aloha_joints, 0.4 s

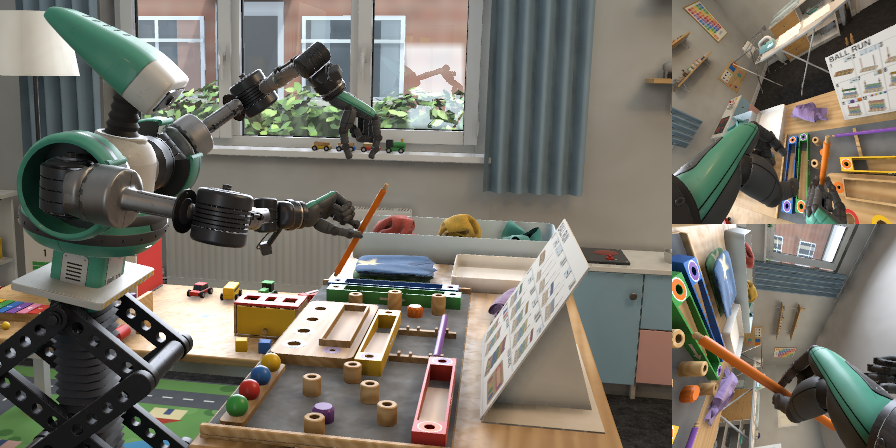R joints 95 14 -100 108 -10 -57 42, 525 173 208, 91 9 -40, 9 91 41, 2, tips 16 34 124, 16 57 125, 7 45 63, -10 42 56, -22 42 51. L joints 142 45 -101 102 85 -95 79, 526 172 379, 1 0 -100, -89 -45 0, 22, tips 15 -21 124, 15 -72 126, 6 -43 74, -10 -40 66, -22 -39 59. Torso joints 192. Base. Camera 731 -1541 549, -14 97 -19, 99 15 1
[2.476, 0.784, -1.770, 1.787, 1.487, -1.662, 1.382, 0.22, 0.015, -0.021, 0.124, 0.015, -0.072, 0.126, 0.006, -0.043, 0.074, -0.010, -0.040, 0.066, -0.022, -0.039, 0.059, 1.654, 0.238, -1.746, 1.890, -0.168, -1.003, 0.737, 0.02, 0.016, 0.034, 0.124, 0.016, 0.057, 0.125, 0.007, 0.045, 0.063, -0.010, 0.042, 0.056, -0.022, 0.042, 0.051, 0.192, 0.000, 0.000, 0.000]

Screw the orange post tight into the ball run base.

[2.483, 0.733, -1.785, 1.758, 1.487, -1.739, 1.520, 0.22, 0.015, -0.021, 0.124, 0.016, -0.072, 0.126, 0.006, -0.043, 0.074, -0.010, -0.040, 0.066, -0.021, -0.039, 0.059, 1.698, 0.178, -1.868, 1.870, -0.274, -1.084, 0.596, 0.00, 0.016, 0.048, 0.120, 0.018, 0.045, 0.120, 0.006, 0.045, 0.063, -0.011, 0.043, 0.056, -0.021, 0.041, 0.051, 0.191, 0.000, 0.000, 0.000]
